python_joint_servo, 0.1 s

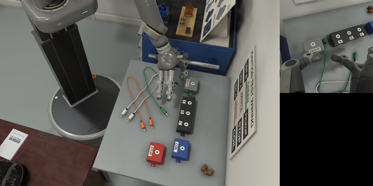R joints -28 48 6 115 -143 25 -128, 605 286 68, 55 11 -83, 27 -96 5, 25, tips 0 -26 158, 30 125 157, 0 23 160, -30 123 158. Torso joints 906. Base. Camera 1028 -248 976, -45 32 -83, 61 79 -2
arm.servo_j([-0.488, 0.841, 0.100, 2.006, -2.495, 0.439, -2.241])
arm.gripper.move(0.025)
arm.move_thumb(0.000, -0.026, 0.158)
arm.move_index(0.030, 0.125, 0.157)
arm.move_middle(0.000, 0.023, 0.160)
arm.move_ring(-0.030, 0.123, 0.158)
torso.move(0.906)
base.move(0.000, 0.000, 0.000)

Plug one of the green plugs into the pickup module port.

arm.servo_j([-0.485, 0.852, 0.103, 2.000, -2.503, 0.445, -2.238])
arm.gripper.move(0.026)
arm.move_ring(-0.030, 0.125, 0.157)
